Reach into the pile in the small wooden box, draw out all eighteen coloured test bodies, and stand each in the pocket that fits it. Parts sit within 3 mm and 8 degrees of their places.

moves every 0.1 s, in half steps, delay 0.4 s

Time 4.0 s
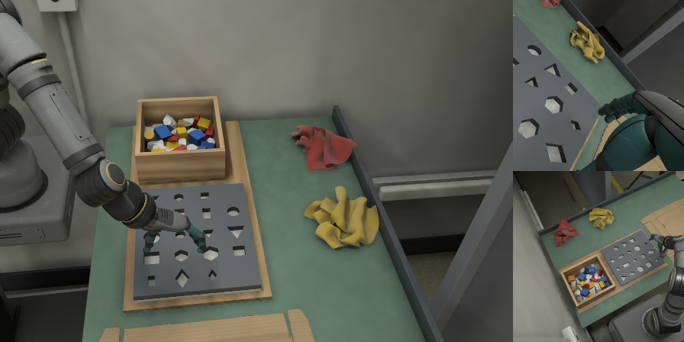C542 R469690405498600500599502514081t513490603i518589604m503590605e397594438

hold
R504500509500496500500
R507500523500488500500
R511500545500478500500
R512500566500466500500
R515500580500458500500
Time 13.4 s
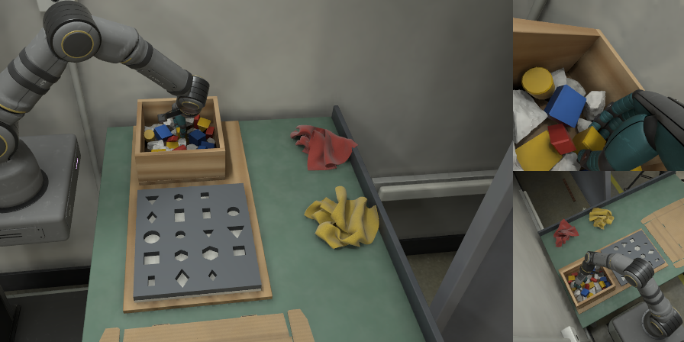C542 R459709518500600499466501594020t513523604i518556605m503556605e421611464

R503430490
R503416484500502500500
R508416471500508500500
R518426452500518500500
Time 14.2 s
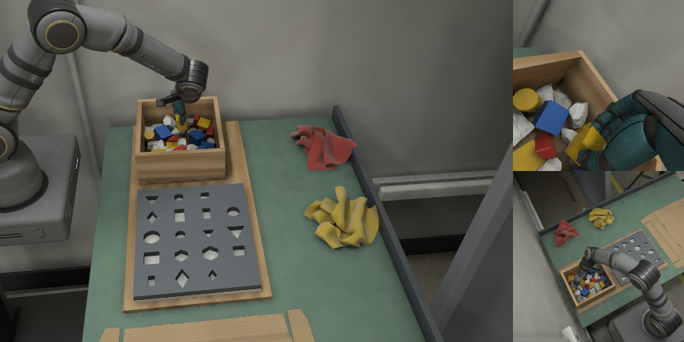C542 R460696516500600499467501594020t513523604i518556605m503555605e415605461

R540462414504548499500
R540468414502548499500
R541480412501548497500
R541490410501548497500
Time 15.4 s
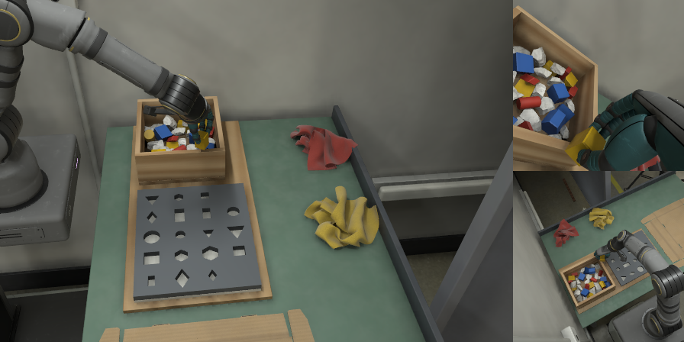C542 R477683479502600502535498594020t513523604i518556605m503556605e402596448

R535532412503548497500
R533532413501548497500
R535530412501548497500
R537528411501548497500
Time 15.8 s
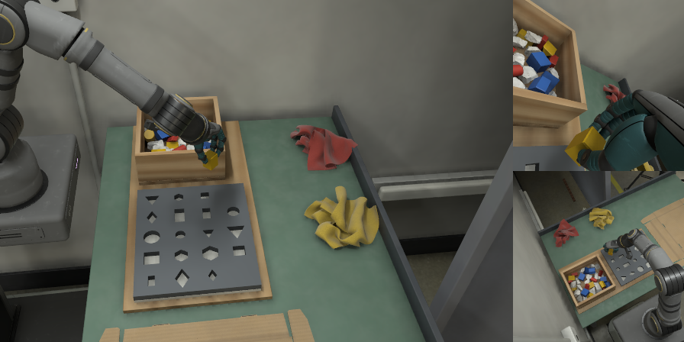C542 R482686465504600502557496582020t513523604i518556605m503556605e403596446

R538528409501550497500
R541530405501550497500e532518488
R539530406503548497500
R540530408503548497500
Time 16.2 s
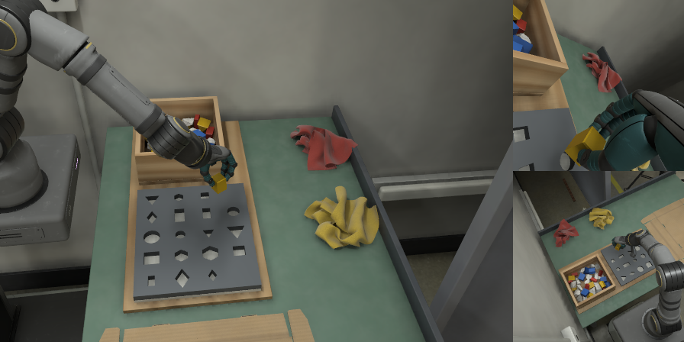C542 R488691451506600502576494565020t513523604i518556605m503556605e406598443

R535532416501544497500
R530538431502536499500
R520542452500526500500
R513540472
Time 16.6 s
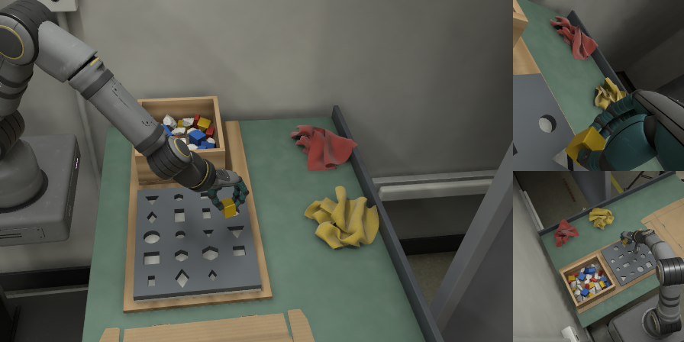C542 R494695437507600502590493543020t513523604i518556605m503556605e411600441

R506530487
hold
hold
hold
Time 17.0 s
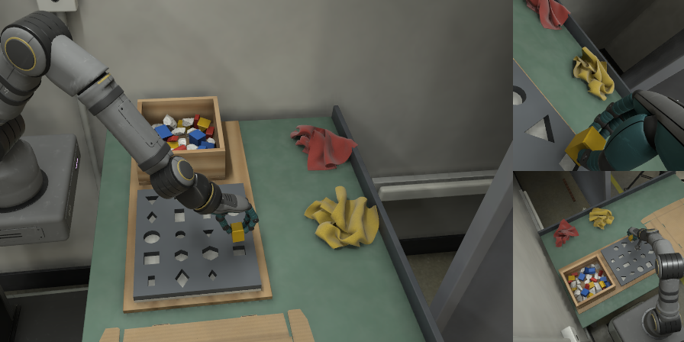C542 R499701426508600501597492523020t513523604i518556605m503556605e416604438

hold
R503504497500502504500
R504508494500502511500
R505510492500502513500
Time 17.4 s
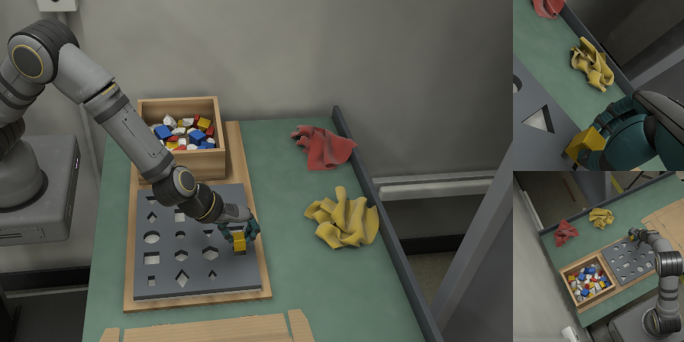C542 R500704424508600501598492520020t513523604i518556605m503556605e418606437

R504510494
R502510495500502506500
R501512497
R499514498
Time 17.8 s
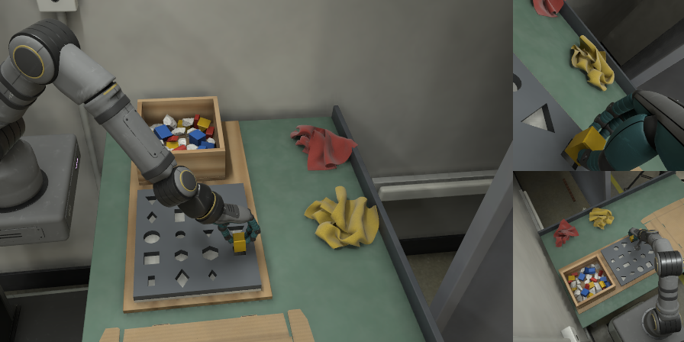C542 R500705424507600500598493520020t513523604i518556605m503556605e419607437

R501514497
R501514497
R501512497
R499510498
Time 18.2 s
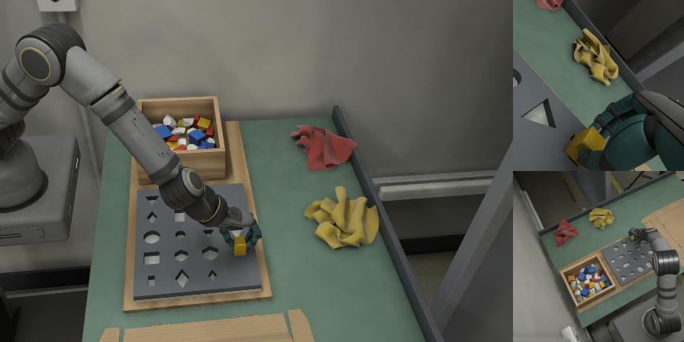C542 R500707423502600501598498519020t513523604i518556605m503556605e420608438

R499506498
hold
hold
hold
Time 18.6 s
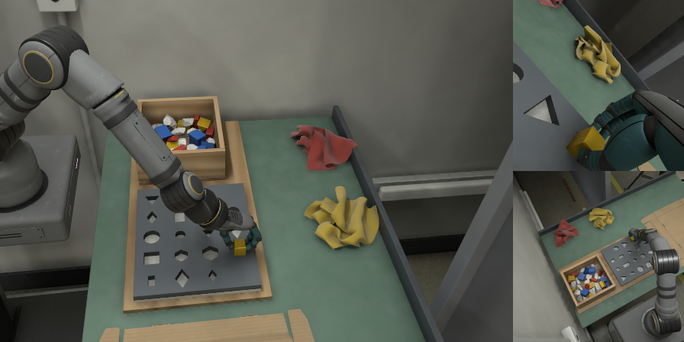C542 R500709423502600501598498519020t513523604i518556605m503556605e421609437

Rt501507499i500494499m500497499
Rt499500500i500499500m500499500
Rt500499500i500501500m500501500
Rt500499500i500502500m500502500
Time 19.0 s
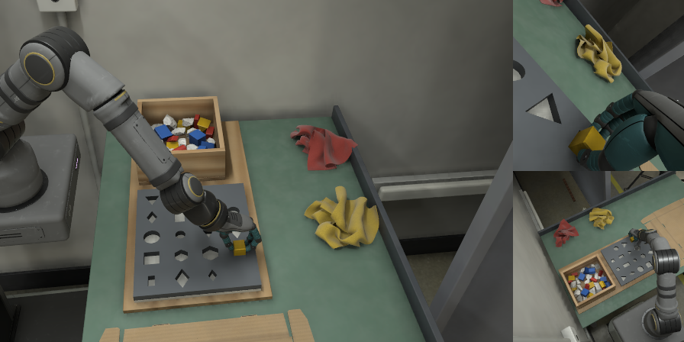C542 R500710423502600501598498519020t513523604i518556605m503556605e422609437

Rt500499500i500503500m500503500
Rt500498500i500503500m500503500
Rt500494500i500506500m500506500
Rm500506500
